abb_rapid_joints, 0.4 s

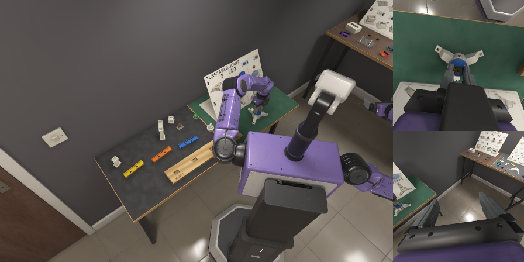R joints 151 115 76 144 45 102 -13, 401 -393 405, 87 -5 -50, 5 -98 19, 94. L joints 111 2 35 69 121 64 65, 583 71 52, 0 0 -100, -68 73 0, 25. Torso joints 761. Base. Camera -487 266 1233, 58 10 -81, 17 -99 0
T_ROB_R: MoveAbsJ [151.4,114.8,76.3,143.8,45.3,101.9,-12.9], vmax, fine, tool0;
T_ROB_R: g_MoveTo 94.0;
T_ROB_L: MoveAbsJ [110.7,2.0,35.0,68.6,120.6,63.9,65.2], vmax, fine, tool0;
T_ROB_L: g_MoveTo 24.5;
Set_torso [760.9];
Set_base [0.0,0.0,0.0];

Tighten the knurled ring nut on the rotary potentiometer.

T_ROB_R: MoveAbsJ [151.3,115.0,76.2,144.0,45.1,101.7,-12.8], vmax, fine, tool0;
T_ROB_L: MoveAbsJ [112.3,-1.1,30.3,68.4,127.9,61.5,104.1], vmax, fine, tool0;
T_ROB_L: g_MoveTo 12.5;
Set_torso [762.3];
Set_base [0.3,0.0,0.0];
